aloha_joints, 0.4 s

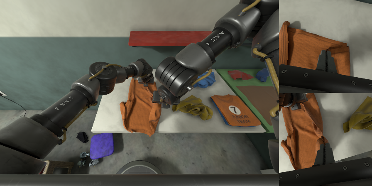R joints 120 6 -117 137 -70 -14 43, 441 -121 963, 43 -5 -90, -12 -99 0, 3. L joints 84 -14 -111 41 -50 -14 -41, 725 -59 831, 54 -10 -83, -13 -99 3, 3. Torso joints 699. Base. Head 0 49. Camera 128 0 1392, 66 0 -75, 0 -100 0
[1.469, -0.239, -1.934, 0.712, -0.872, -0.243, -0.708, 0.03, 2.092, 0.099, -2.040, 2.385, -1.230, -0.240, 0.759, 0.03, 0.699, 0.000, 0.000, 0.000, -0.002, 0.850]

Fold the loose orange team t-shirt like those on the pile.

[1.488, -0.150, -1.928, 0.787, -0.681, -0.134, -0.862, 0.01, 2.063, 0.124, -2.057, 2.317, -1.228, -0.255, 0.704, 0.00, 0.699, 0.000, 0.000, 0.000, -0.002, 0.850]
